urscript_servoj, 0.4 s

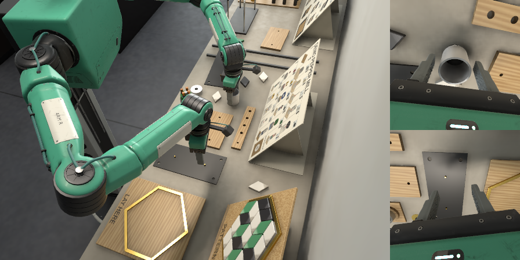R joints 83 55 -100 117 -101 78 -117, 498 -254 130, 0 0 -100, 0 -100 0, 60. L joints 67 31 -89 96 69 -81 55, 563 111 39, 0 0 -100, -20 -98 0, 72. Torso joints 773. Base. Camera 661 -842 975, -18 62 -77, 98 17 -10
servoj([1.4569, 0.9614, -1.7496, 2.0363, -1.7554, 1.3570, -2.0445]) # right
rq_move(116) # right
servoj([1.1660, 0.5383, -1.5569, 1.6713, 1.1988, -1.4137, 0.9562]) # left
rq_move(89) # left
set_torso([0.773])
set_base([0.000, 0.000, 0.0000])

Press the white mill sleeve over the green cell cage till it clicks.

servoj([1.1785, 0.5373, -1.5722, 1.6707, 1.2096, -1.4055, 0.9583]) # left
rq_move(159) # left
set_base([0.000, 0.000, 0.0001])
